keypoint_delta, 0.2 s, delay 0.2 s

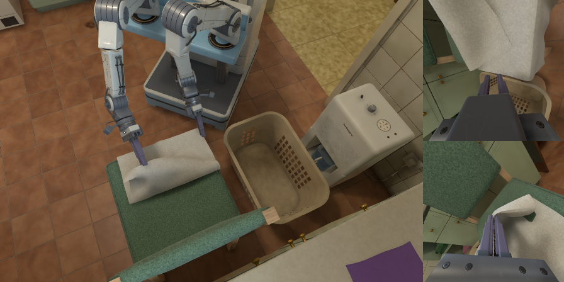R -210 966 376, 41 41 -82, -62 78 9, 2. L 5 1064 556, 27 75 -61, -31 66 68, 16. Camera 1606, 4 90 44, 100 -4 0

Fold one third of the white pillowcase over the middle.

R500500500497504501503497500 L500500500
